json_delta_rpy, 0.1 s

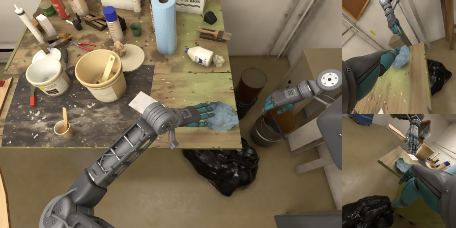R 474 -213 846, 1 10 -99, 9 99 10, 36, tips 15 12 125, 15 81 126, 6 44 74, -10 40 66. L 447 130 877, 10 -1 -99, -37 93 -5, 30, tips 56 -104 74, 27 -144 97, 5 -153 102, -18 -145 97. Base. Camera 145 215 1587, 46 -3 -89, -13 -99 -4

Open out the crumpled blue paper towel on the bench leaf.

{"right": {"position": {"x": 0.1, "y": 0.5, "z": -0.6}, "rotation": {"roll": 0.7, "pitch": -0.3, "yaw": 0.1}, "grip": 0.36}, "left": {"position": {"x": -6.4, "y": -15.4, "z": -0.5}, "rotation": {"roll": 2.3, "pitch": 1.6, "yaw": 2.4}}}
